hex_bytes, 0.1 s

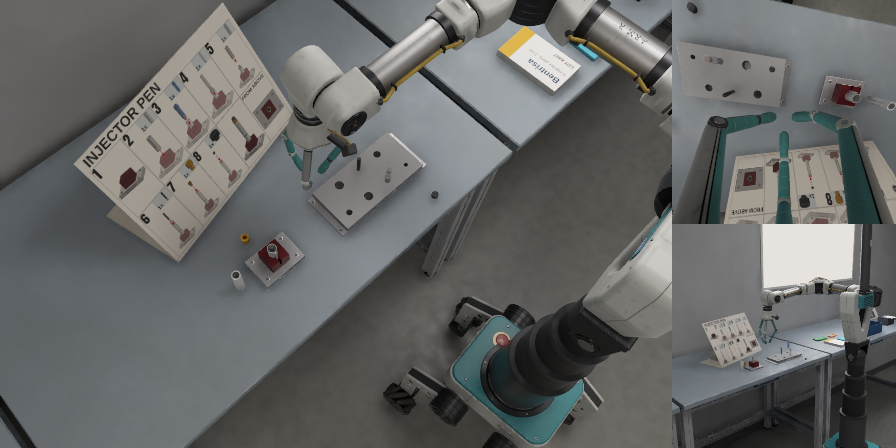R -47 1076 579, -4 100 -1, -93 -5 -36, 28, tips 0 -20 199, 17 10 199, -18 11 200. Base. Camera 1208, 0 92 40, 100 0 0

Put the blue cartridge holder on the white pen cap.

7286FA80580B802801D6D800800800800800800800800800800800800
